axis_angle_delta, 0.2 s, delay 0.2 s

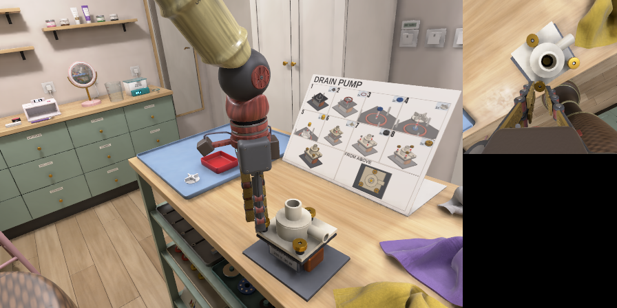R 524 -20 102, 1 0 -100, -53 -85 -1, 23. Camera 209 -385 466, 54 73 -42, 77 -63 -11

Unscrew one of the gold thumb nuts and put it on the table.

position: -0.2 -0.8 0.0; rotation: -0.01 0.00 1.00 48.7; gripper: 3.8
